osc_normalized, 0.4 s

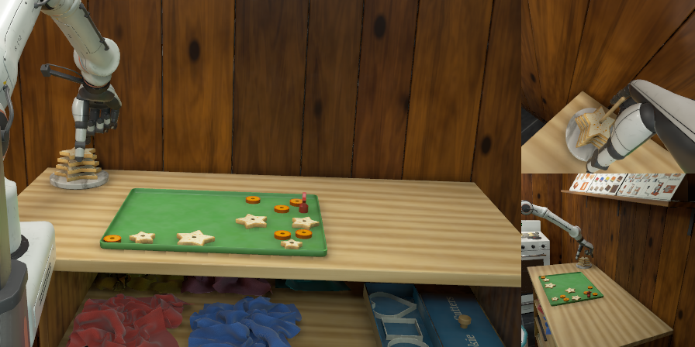R 844 -109 95, 1 14 -99, 100 -5 0, 99, tips 21 -15 175, 21 147 177, 9 62 105, -14 57 94, -31 56 81. Base. Camera -947 -254 573, 94 -17 -29, -17 -99 3

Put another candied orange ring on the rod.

[-0.002, -0.023, 0.147, 0.000, 0.000, 0.000, -0.10, -0.001, 0.104, 0.008, 0.001, -0.097, 0.005, 0.000, 0.000, 0.000, 0.000, 0.000, 0.000, 0.005, -0.007, 0.022, 0.000, 0.000, 0.000]
